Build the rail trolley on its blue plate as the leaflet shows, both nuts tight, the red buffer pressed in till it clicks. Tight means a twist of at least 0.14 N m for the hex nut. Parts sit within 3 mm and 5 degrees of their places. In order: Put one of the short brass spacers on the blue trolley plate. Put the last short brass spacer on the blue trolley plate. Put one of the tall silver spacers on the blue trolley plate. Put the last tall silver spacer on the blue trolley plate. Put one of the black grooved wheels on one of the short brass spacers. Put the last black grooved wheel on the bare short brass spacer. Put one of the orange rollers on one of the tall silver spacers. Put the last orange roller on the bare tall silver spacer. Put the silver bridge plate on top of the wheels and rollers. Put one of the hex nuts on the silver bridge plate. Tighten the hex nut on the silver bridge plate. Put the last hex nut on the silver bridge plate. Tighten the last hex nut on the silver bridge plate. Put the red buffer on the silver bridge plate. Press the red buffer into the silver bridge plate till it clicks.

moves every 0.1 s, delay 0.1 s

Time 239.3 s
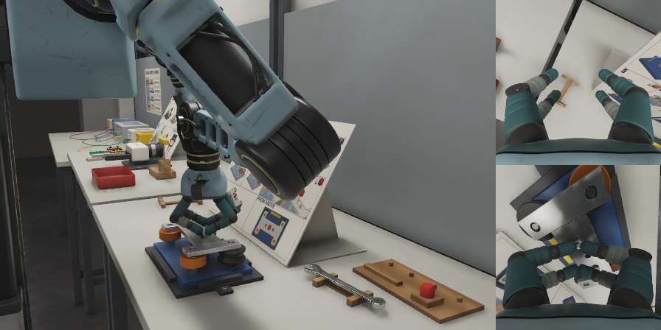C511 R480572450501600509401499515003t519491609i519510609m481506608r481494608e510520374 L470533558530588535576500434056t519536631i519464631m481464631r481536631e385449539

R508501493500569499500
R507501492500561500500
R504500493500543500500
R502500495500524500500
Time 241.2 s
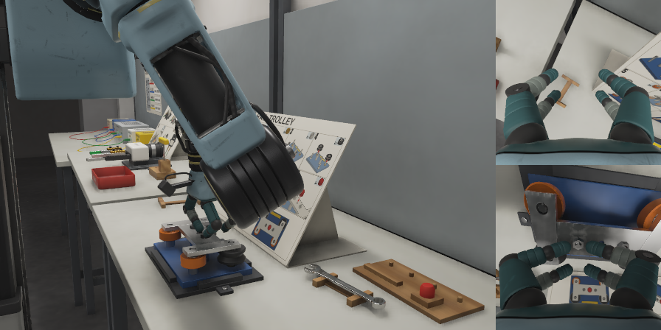C511 R484573448508600505444500583016t519484609i519516609m481515609r481485609e500527371 L470533558530588535576500434056t519536631i519464631m481464631r481536631e385449539

R492500506500438500500
R490499504500431500500
R489499502500428500500
R487499499500426501500
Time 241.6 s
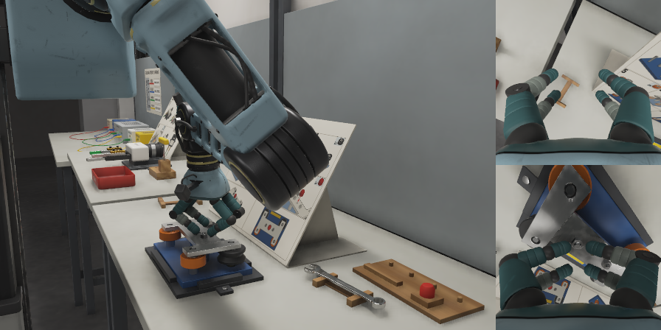C511 R481573450503600509404500528016t519484609i519516609m481515609r481484609e507523373 L470533558530588535576500434056t519536631i519464631m481464631r481536631e386449539

R488500497500426501500
R488500494500426501500
R489500492500426501500
R491499490500426500500
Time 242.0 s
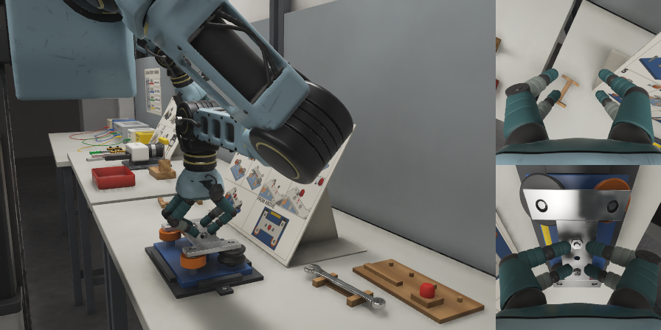C511 R476573449495600508415500447016t519484609i519516609m481515609r481484609e514516376 L470533558530588535576500434056t519536631i519464631m481464631r481536631e385449539

R493499489500426500500
R496499488500426500500
R499499487500426500500
R501500486499426500500
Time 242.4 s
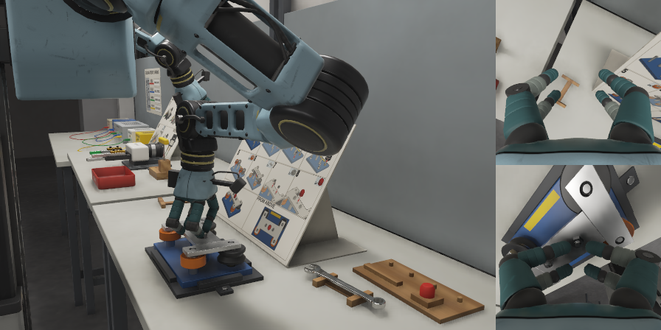C511 R474573445491600502484500401016t519484609i519516609m481515609r481484609e520509380 L470533558530588535576500434056t519536631i519464631m481464631r481536631e385449539

R503500487499426501500
R505499488499426500500
R507499490500426501500
R509499491500426500500
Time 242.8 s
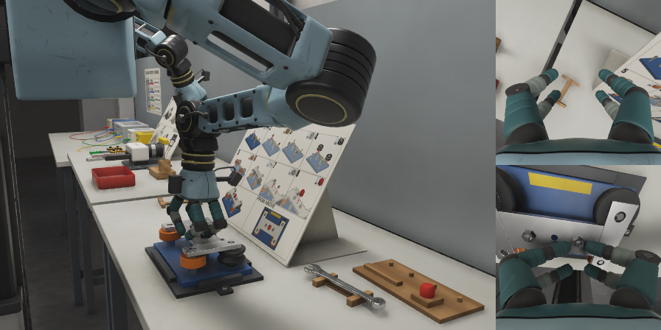C511 R476573441493600494564500423016t519484609i519516609m481515609r481484609e524501385 L470533558530588535576500434056t519536631i519464631m481464631r481536631e385449539

R510500493500426500500
R511500496500426500500
R512500498499426500500
R511499501499426500500
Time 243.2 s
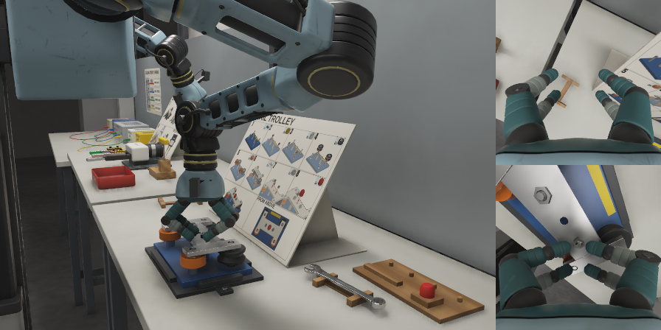C511 R479573439500600491600500497016t519484609i519516609m481515609r481484609e526493390 L470533558530588535576500434056t519536631i519464631m481464631r481536631e385449539

R511499504500426500500
R509499506500426500500
R508500508500426500500
R506500509500426500500
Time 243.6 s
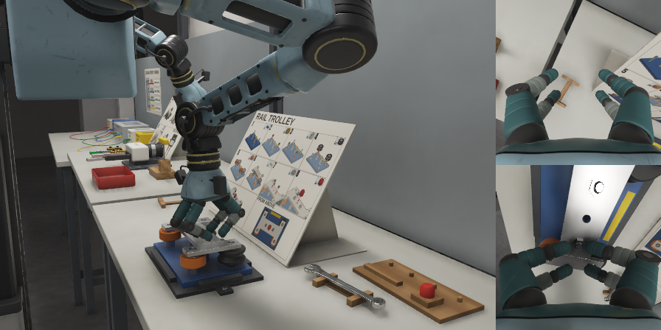C511 R483573441507600494568500573016t519484609i519516609m481515609r481484609e527485395 L470533558530588535576500434056t519536631i519464631m481464631r481536631e385449539

R504500510500426500500
R501499511500426500500
R499499511500427500500
R497499509500432500500
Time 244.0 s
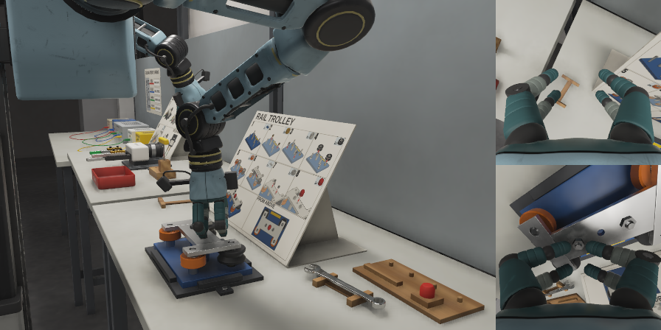C511 R484573446509600502479500598016t519484609i519516609m481515609r481484609e526475402 L470533558530588535576500434056t519536631i519464631m481464631r481536631e385449539

R496500507500440500500
R496499504500458500500
R497500502500477500500
hold
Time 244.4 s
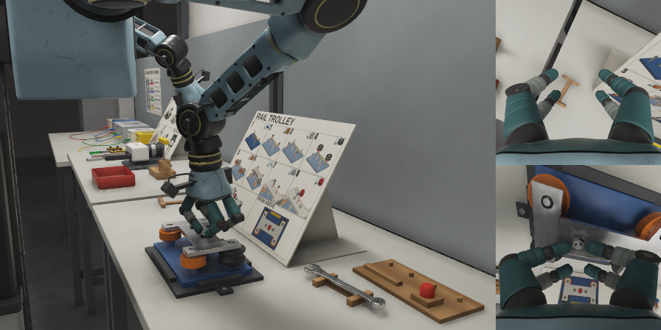C511 R483573448507600506433500574016t519484609i519516609m481515609r481484609e525471405 L470533558530588535576500434056t519536631i519464631m481464631r481536631e385449539

hold
hold
Rt500503500i500497500m500497500r500503500
Rt500505500i500495500m500495500r500505500
Rt500505500
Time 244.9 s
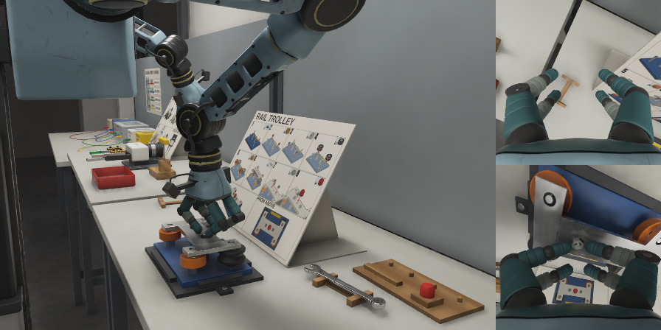C511 R483573449506600506430500571012t519486609i519514609m481513609r481486609e525470406 L470533558530588535576500434056t519536631i519464631m481464631r481536631e385449539

Rt500505500i500495500m500495500r500505500
Rt500499500i500495500m500495500r500505500
Rt500499500i500500501m500495500r500505500
Ri500501500m500495500r500505500
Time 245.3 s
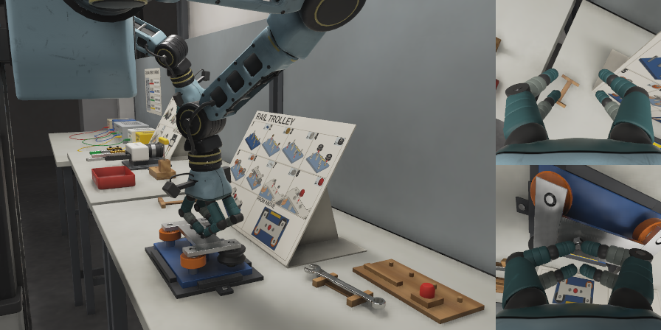C511 R483573449506600506430500571006t519488609i519510609m481508609r481491609e525470406 L470533558530588535576500434056t519536631i519464631m481464631r481536631e385449539

R500500498t500502499i500499499m500500499r500500499
Rt500503498i500496497m500498497r500502497
R501500497500513500500
R502500495500530500500t500503499i500496498m500497498r500503498
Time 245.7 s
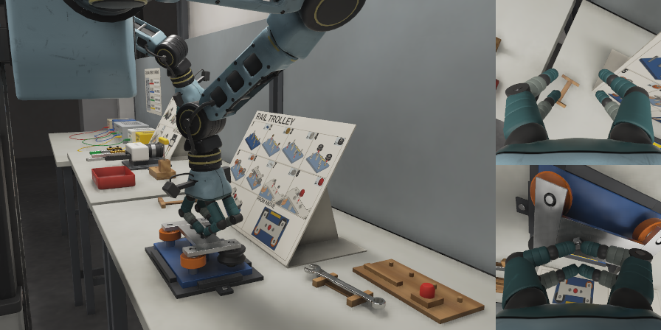C511 R483573449506600506430500572005t519489608i519510608m481507608r481493608e525470406 L470533558530588535576500434056t519536631i519464631m481464631r481536631e385449539

R503500492500549500500i500495497m500497498r500503498
R503500489500561499500t500503498
R501500487500569499500t500504498i500494497m500496498r500504498
R499500486500572499500
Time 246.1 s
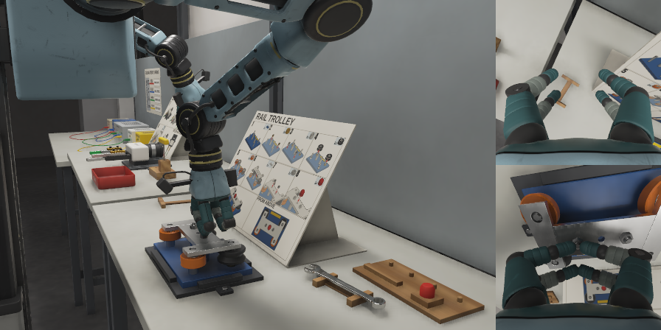C511 R484573446509600502477500597004t519490608i519509608m481506607r481494607e526474403 L470533558530589535576500434056t519536631i519464631m481464631r481536631e385449539

R497500486500573500500
R494501487500573500500m500496497r500504497
R492501488500574500500
R490500489500574499500
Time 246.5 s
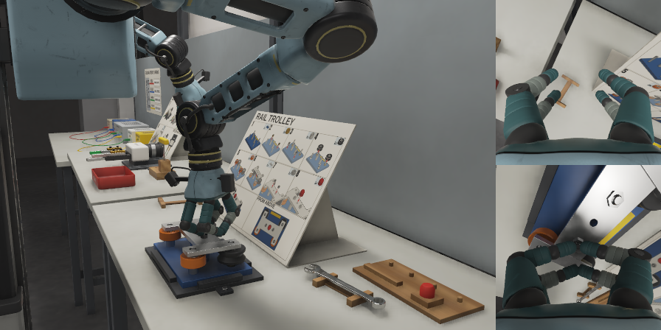C511 R484573442507600495557500582003t519490609i519510609m481506608r481494608e527481398 L470533558530589535576500434056t519536631i519464631m481464631r481536631e385448539

R489500491500574499500
R488500493500573500500
R487500495500573500500
R487500498500573500500
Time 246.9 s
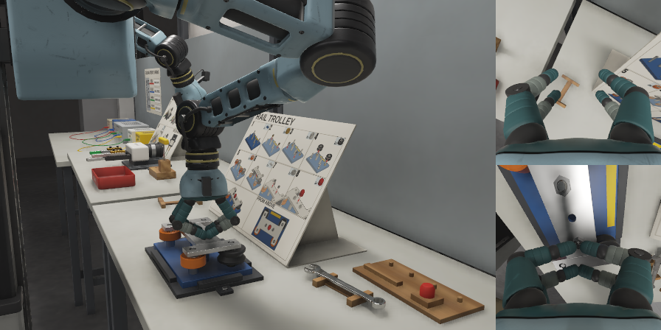C511 R480572440501600491599500511003t519490609i519510609m481506607r481494607e527489392 L470533558530589535576500434056t519536631i519464631m481464631r481536631e385448539

R487500500500573500500
R488500503500573500500
R490500506500573500500
R492501508501574500500
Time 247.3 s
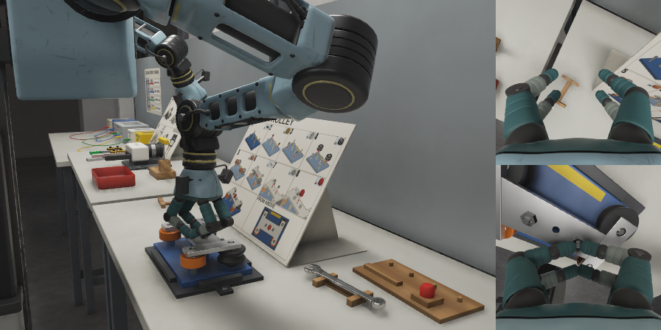C511 R476572440494600492575499434003t519490609i519509609m481506607r481494607e525497387 L470533558530589535576500434056t519536631i519464631m481464631r481536631e385448539

R494501509501574500500
R497501510501574500500
R499500511500573500500
R502500511500573500500
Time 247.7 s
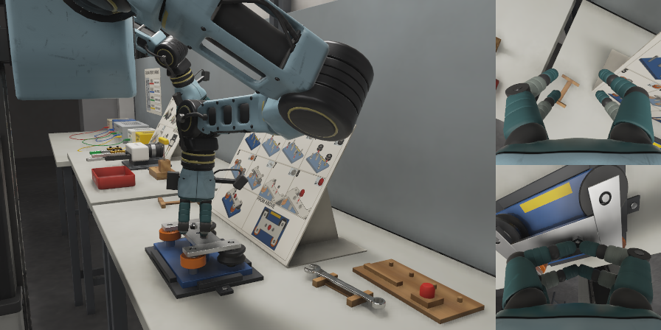C511 R474573445491600501490500401003t519490609i519509609m481506607r481494607e521507381 L470533558530588535576500434056t519536631i519464631m481464631r481536631e385449539

R504501510500574500500
R507501508501574500500
R508500506501574500500
R510500504500574500500
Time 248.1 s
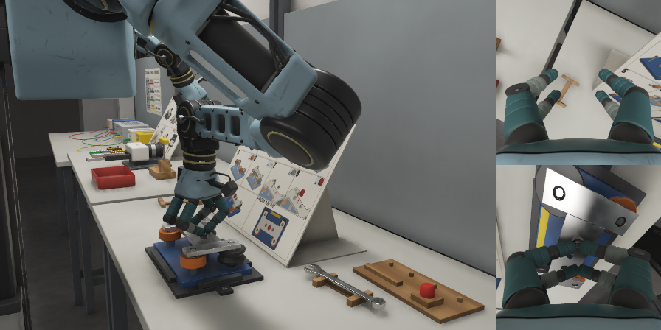C511 R476573449494600507419499441003t519490609i519509609m481506607r481494607e515514377 L470533558530589535576500434056t519536631i519464631m481464631r481536631e385449539

R511500502500574500500
R511500499500574499500
R511501496500573499500
R510501494500573499500e477519492
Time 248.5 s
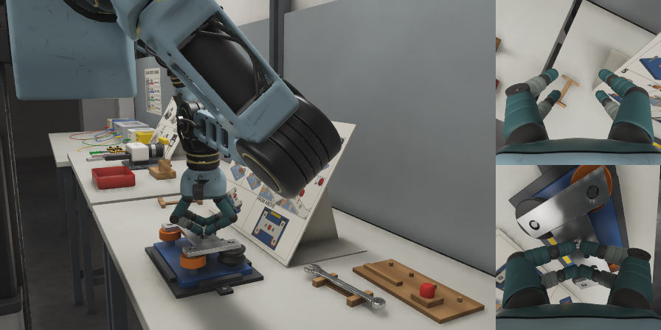C511 R480573450500600509401499512003t519490609i519509609m481506607r481494607e510520375 L470533558530589535576500434056t519536631i519464631m481464631r481536631e385449539

R509501493501568499500
R507501492501560499500
R504501494501542499500i500493494
R502501496500523500500
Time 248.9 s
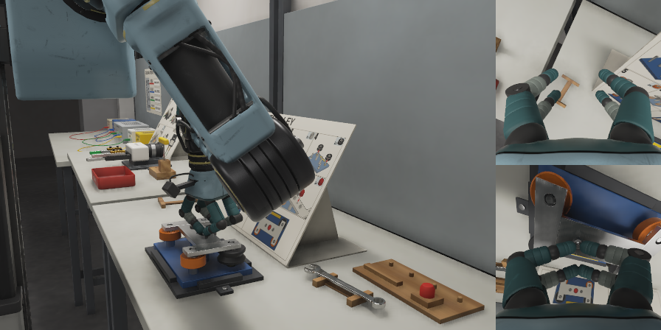C511 R483573448507600506440500580003t519490609i519509609m481506607r481494607e501527371 L470533558530589535576500434056t519536631i519464631m481464631r481536631e385449539

hold
hold
hold
Rt500503499i500494496m500497498r500503498
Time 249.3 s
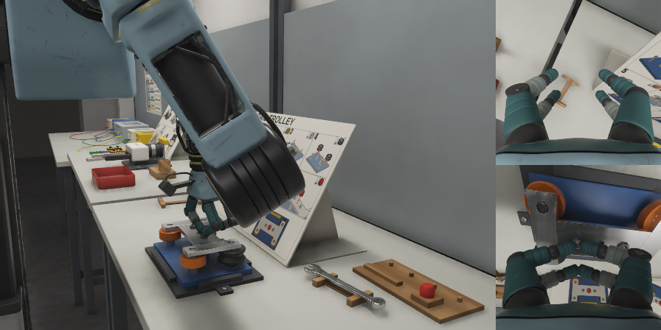C511 R484573448507600505447500585004t519490608i519510609m481506608r481494608e500527371 L470533558530588535576500434056t519536631i519464631m481464631r481536631e385449539

Rt500501499i500497498m500499499r500501499
Rt500499500i500501500m500501500r500499500
Rt500497500i500503500m500503500r500497500
Rt500495500i500505500m500505500r500495500
Rt500494500i500507500m500508500r500492500
Rt500497500i500505500m500507501r500493501
Ri500502500
